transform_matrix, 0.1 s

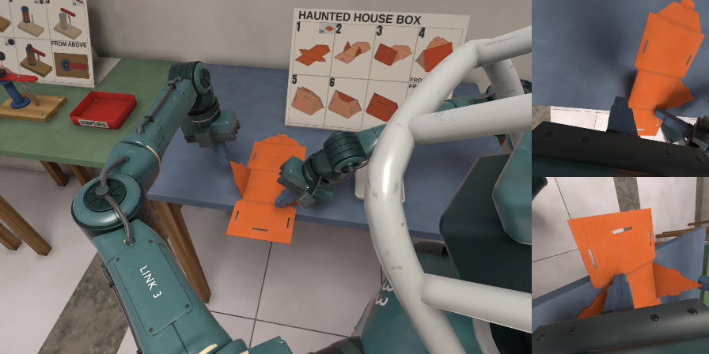R 464 28 16, 30 47 -83, 45 70 56, 0. L 582 117 79, -10 -17 -98, -53 -83 20, 0. Base. Camera 30 216 627, 63 -22 -74, -37 -93 -3
right matrix: -0.842 0.446 0.304 0.464 0.540 0.699 0.468 0.028 -0.004 0.559 -0.829 0.016; gripper: 0.000
left matrix: 0.845 -0.525 -0.104 0.582 -0.535 -0.828 -0.168 0.117 0.002 0.198 -0.980 0.079; gripper: 0.000
base: 0.000 0.000 0.000

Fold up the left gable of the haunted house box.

right matrix: -0.842 0.447 0.301 0.464 0.539 0.701 0.468 0.029 -0.002 0.556 -0.831 0.012
left matrix: 0.845 -0.502 -0.186 0.573 -0.535 -0.792 -0.292 0.102 0.000 0.346 -0.938 0.078
